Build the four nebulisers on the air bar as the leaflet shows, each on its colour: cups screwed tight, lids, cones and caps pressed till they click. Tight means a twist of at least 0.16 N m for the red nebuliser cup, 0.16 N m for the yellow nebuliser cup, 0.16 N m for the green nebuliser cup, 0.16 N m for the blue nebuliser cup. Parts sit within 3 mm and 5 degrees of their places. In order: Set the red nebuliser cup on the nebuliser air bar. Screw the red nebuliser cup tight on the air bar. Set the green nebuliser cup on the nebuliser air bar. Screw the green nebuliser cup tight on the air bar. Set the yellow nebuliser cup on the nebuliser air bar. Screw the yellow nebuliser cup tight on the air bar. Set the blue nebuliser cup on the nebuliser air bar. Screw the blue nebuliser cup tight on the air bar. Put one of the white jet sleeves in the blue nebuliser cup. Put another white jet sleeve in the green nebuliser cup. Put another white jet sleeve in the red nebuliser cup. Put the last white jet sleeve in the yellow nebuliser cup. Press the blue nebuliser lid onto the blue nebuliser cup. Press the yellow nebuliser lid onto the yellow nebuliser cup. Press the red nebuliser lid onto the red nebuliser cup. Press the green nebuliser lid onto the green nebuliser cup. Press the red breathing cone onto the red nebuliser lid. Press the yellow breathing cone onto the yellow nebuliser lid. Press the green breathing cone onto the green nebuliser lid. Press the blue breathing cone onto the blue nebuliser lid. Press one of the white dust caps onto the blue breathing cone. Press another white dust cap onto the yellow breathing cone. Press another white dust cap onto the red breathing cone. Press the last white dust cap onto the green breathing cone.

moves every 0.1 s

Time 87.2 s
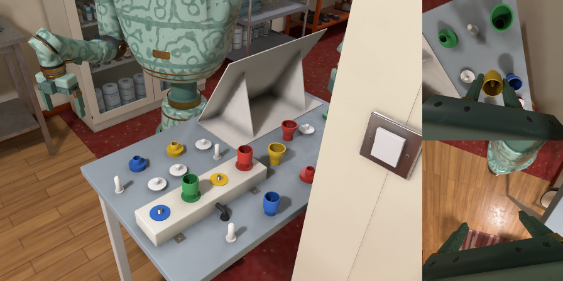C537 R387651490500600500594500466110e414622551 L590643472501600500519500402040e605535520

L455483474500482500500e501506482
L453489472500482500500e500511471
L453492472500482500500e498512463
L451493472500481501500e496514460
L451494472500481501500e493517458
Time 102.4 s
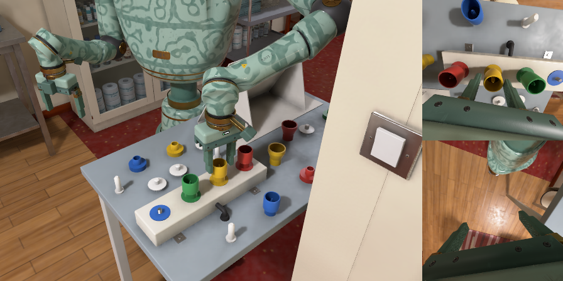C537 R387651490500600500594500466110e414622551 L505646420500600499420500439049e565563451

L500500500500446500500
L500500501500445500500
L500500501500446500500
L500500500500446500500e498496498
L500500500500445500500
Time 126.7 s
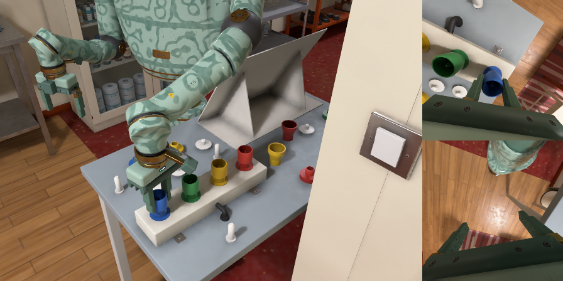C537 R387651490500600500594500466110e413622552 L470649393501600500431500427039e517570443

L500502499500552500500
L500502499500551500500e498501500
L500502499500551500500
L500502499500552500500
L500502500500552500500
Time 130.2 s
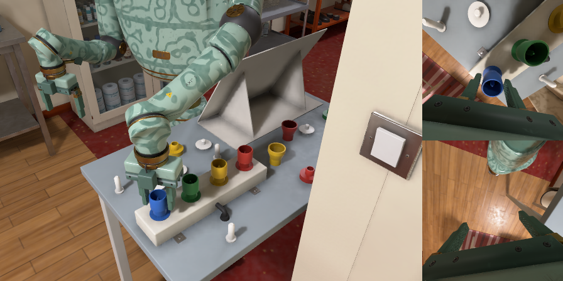C537 R387651490500600500594500466110e414622551 L470649393501600500599499484050e516567442

L500499500500445500500
L500500500500446500500
L501500500499446500500
L500499501499446500500e500493498
L500499501500446500500
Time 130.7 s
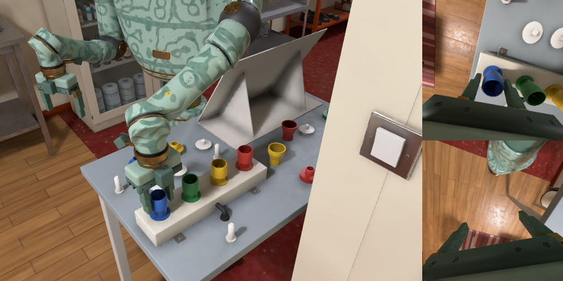C537 R387651490500600500594500466110e414622551 L470649393501600499565500576050e516565442

L500500501500445500500
L500500500500447500500
L500499500500460500500
L500499500500474500500
L500499501500487500500
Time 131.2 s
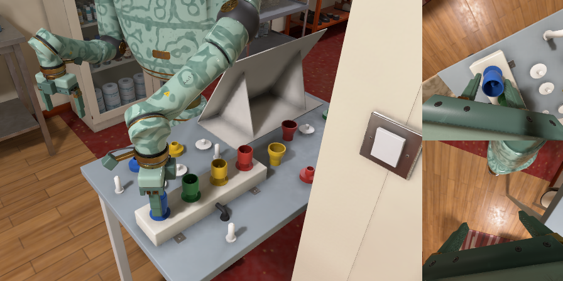C537 R387651490500600500594500466110e414622551 L470649393501600500496500600050e515564442

hold
hold
L500500500500500500479
hold
hold
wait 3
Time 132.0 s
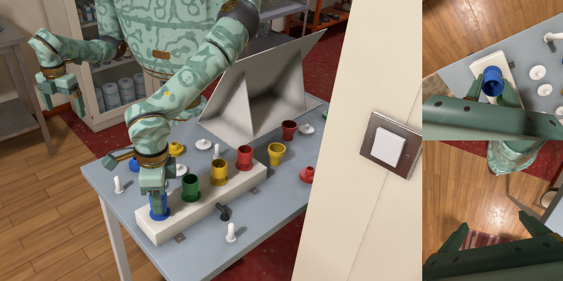C537 R387651490500600500594500466110e414622551 L470649393501600500495500600038e515564442

L500500500500515500500
L500501500500531501500e501499500
L500501500500543501500
L500501500500550500500
L500501500500554500500
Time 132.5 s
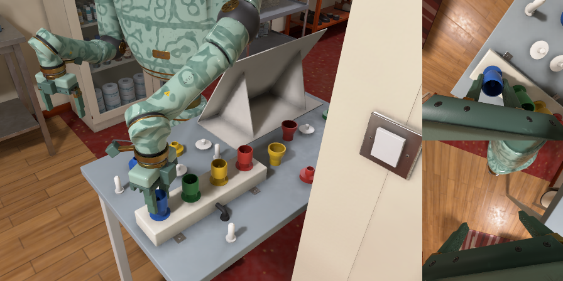C537 R387651490500600500594500466110e414622551 L470649393501600500552500585038e515565442

L500501500500555500500
L500501500500555500500
L500501500500555500500e501502500
L500501500500555500500
L500501500501556500500
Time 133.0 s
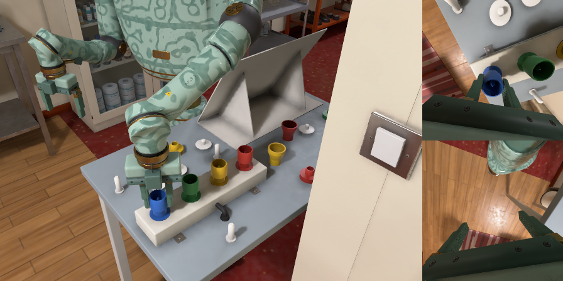C537 R387651490500600500594500466110e414622551 L470649393501600499600499499038e516567442

L500501500500555500500
L500501500500555500500
L500501500501555500500e498502502
L500501500500555500500
L500501500500555500500
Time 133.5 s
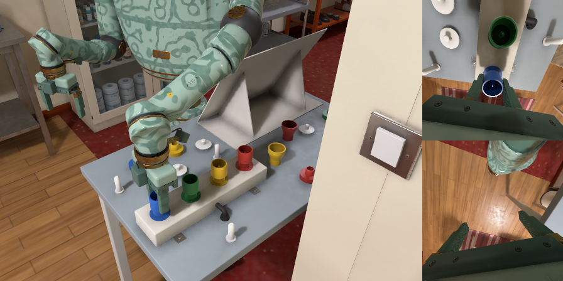C537 R387651490500600500594500466110e414622551 L470649393500600499550499413038e517568443

L500500500500555500500
L500500500500555500500
L500500500500555499500
L500500500500555499500e498500500
L500500500500555500500
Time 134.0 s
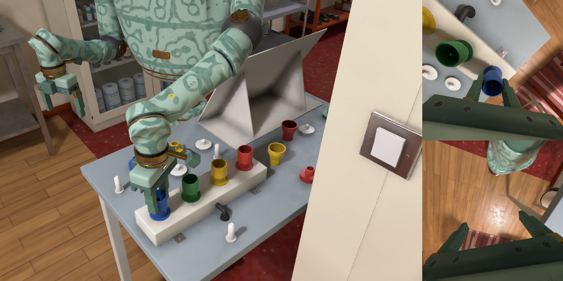C537 R387651490500600500594500466110e414622551 L470649393500600500451500413038e517570443

L500500500500556500500
L500500500500555499500
L500500500500554499500
L500500500500555500500e499500501
L500500500500555500500
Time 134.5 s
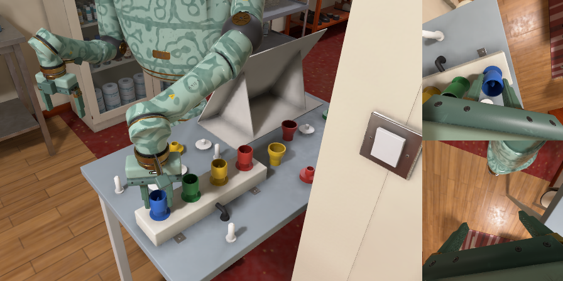C537 R387651490500600500594500466110e414622551 L470650393500600500400500498038e517571444

L500500500500555500500
L500500500500555500500
L500500500500553500500
L500500500500539500500
L500500500500523500514
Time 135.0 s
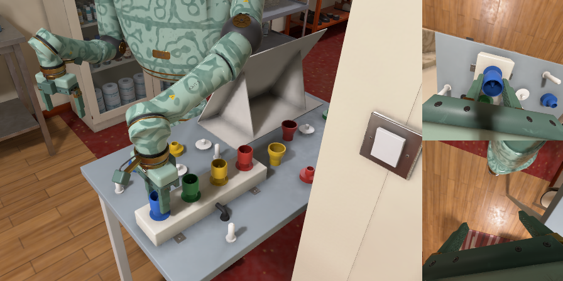C537 R387651490500600500594500466110e414622551 L470650393501600500439500579038e517573444

L500500500500510500511
hold
hold
L500500500499498500500
L500500500499486500500e501496498
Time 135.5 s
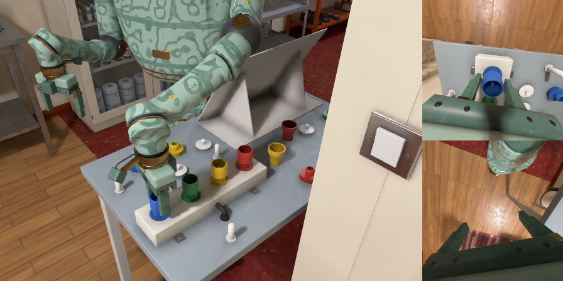C537 R387651490500600500594500466110e414622551 L470650393501600500446501584049e517573444

L501499500500471500500
L501499500500458500500
L500499501500449500500
L500499501500446500500
L500499500500446500500
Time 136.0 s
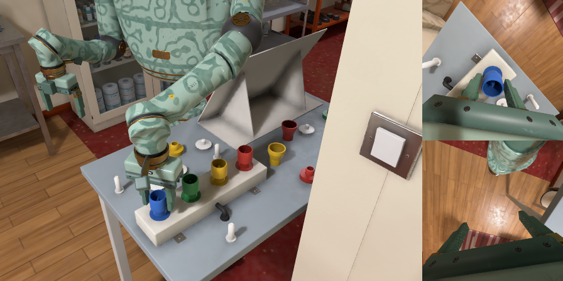C537 R387651490500600500594500466110e414622551 L470650393501600500402501521049e517572444

L500500500500446500500e499496499
L500500501500446500500
L500499500500445500500
L500499500500446500500
L500500501500446500500
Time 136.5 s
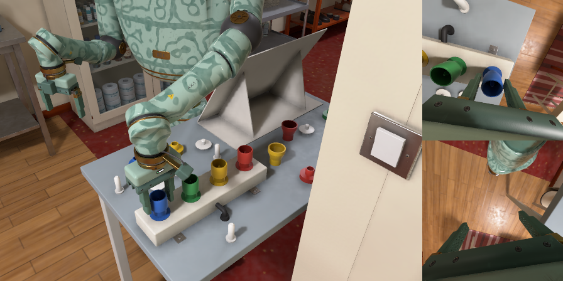C537 R387651490500600500594500466110e414622551 L470650393501600500432500427049e517571444

L500500501500445500500e500495498
L501500501500446500500
L500499500500446500500
L500499501500445500500
L500499501500445500500
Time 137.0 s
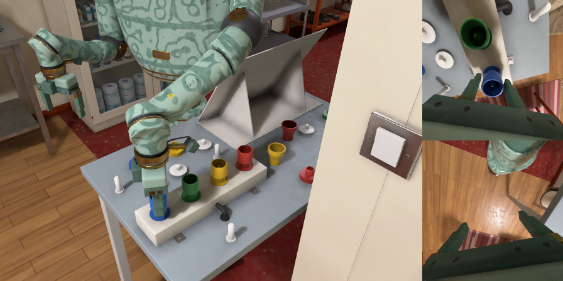C537 R387651490500600500594500466110e414622551 L470650393501600500528499404049e517569443

L501500500500446500500e498496499
L500500500500446500500
L499499500500445500500
L500499501500446500500
L501499501500446500500
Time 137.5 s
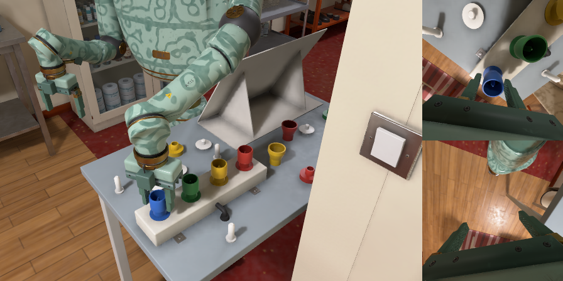C537 R387651490500600500594500466110e414622551 L470650393501600500596499474049e516568443

L501500500500445500500e499495499
L500500500500445500500
L500499500500445500500
L500499500500445500500
L501499500499446500500
